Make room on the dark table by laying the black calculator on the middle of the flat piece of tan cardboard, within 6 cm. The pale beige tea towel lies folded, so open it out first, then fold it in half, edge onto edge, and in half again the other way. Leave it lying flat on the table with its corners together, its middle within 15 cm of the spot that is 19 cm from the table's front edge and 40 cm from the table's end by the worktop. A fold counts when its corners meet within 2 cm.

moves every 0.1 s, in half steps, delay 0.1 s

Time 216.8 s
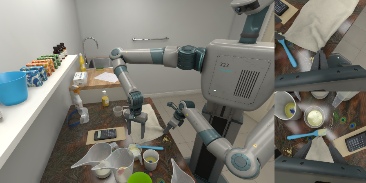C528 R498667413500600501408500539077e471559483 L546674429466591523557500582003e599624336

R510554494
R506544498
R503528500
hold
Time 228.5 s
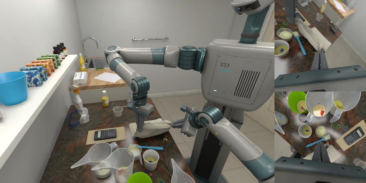C528 R503637394500600501423500564003e465553468 L550636403469571564542450576003e623613298

R500494506502506499500 L502498506503496495500e479448476
R498492520502518493500 L500496518514488486500
R496490532505528488500 L496492529523482478500
R495488541508534485500 L493490538529478473500
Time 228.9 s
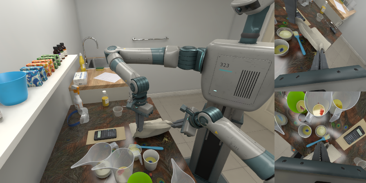C528 R503636394501600501424500565003e466553469 L550636403469570564541449576003e619604293

R494488542510534484500 L491490542529476473500
R492490543510536484500 L491492545529474473500
R492492546510536487500 L491494545529474473500e503542534
R492494549510538487500 L493494548528474471500e503544537
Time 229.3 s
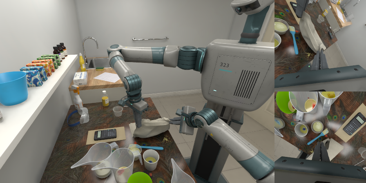C528 R502635401511599504438503578003e469552478 L548635410471564571522432570003e620611298

R493496550510536487500 L494496549528474471500
R492498549510536487500 L493498550528476471500
R491500552509536489500 L493500553527476470500
R490504553510538494500 L492504556525476468500
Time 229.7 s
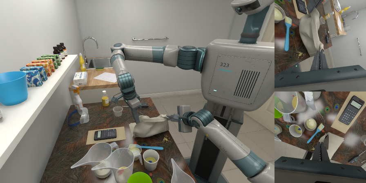C528 R500635409521598506457503590003e473552488 L546634418470557577499419559003e620619305

R490506556509538495500 L494506558525476468500
R490508556509538495500 L494510558524478467500
R491510557509536495500 L492510559526478465500
R491512557509538495500 L491512557526478465500
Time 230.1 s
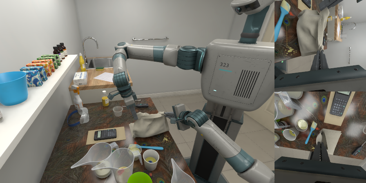C528 R498636420528596506481499598003e479552498 L544635428468549581472413542003e621628315

R490516556509538498500 L491516557523478465500
R490522553507538499500 L494522555520480465500
R490526550506538500500e543502548 L495528554517480462500
R489530549504538502500 L494532552516480460500
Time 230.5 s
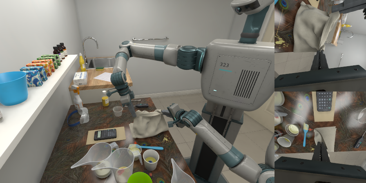C528 R496639430531595504504494600003e485551508 L542638438468544584450417525003e622636327

R487532547504540502500 L494532552515480459500
R487534547505540503500 L494534552515480459500
R486538546504540502500 L497540549514480457500
R488546544504538502500 L499548548511480457500e497516552
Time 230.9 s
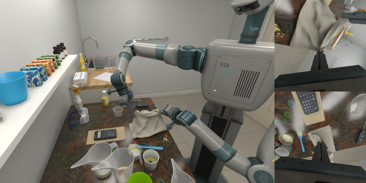C528 R494645438532595500526491596003e492551515 L539644447467544584430430510003e623642338

R487552540503540503500 L500556547508482457500e485504538
R485558538503540503500 L502562546505482456500e473492520
R486550530501534504500 L504556539505486462500e471488512
R489532517500522503500 L507536523502490475500e477490504
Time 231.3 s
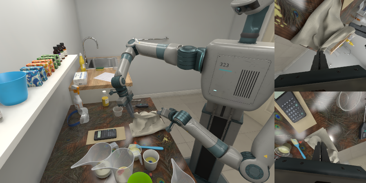C528 R493653445532595496544488589004e497550520 L538651454468546583416446497003e622644346

L510518512
hold
hold
hold
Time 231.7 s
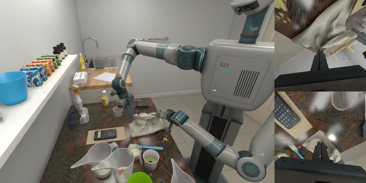C528 R492659449532594494554487583004e498550521 L537657457468549581410457490003e620643346

R493476485494488505500 L515484496496512511500
R496458477488474505500 L515468487494518524500
R498444470485462504500 L517454480491524536500
R501442470486460502500e500504503 L518450477491524539500
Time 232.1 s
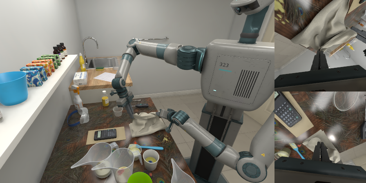C528 R492657449532595494551489585004e498550521 L537655457468548581412453492003e619642344

R503442469486458502500e497504497 L516450476492524541500
R504442471486456502500e497506497 L515450477492524541500
R505444472486456502500e493504495 L513450476491524542500
R505444472486456502500e491504492 L512450477491524542500
